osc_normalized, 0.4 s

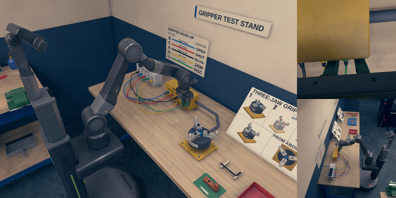R 635 -146 913, 19 1 -98, 1 -100 -1, 28. Base. Camera -210 -913 1764, 47 66 -59, 81 -59 -2

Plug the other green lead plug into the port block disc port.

[-0.053, 0.006, 0.132, 0.000, 0.000, 0.000, 0.50, 0.000, 0.000, 0.000]
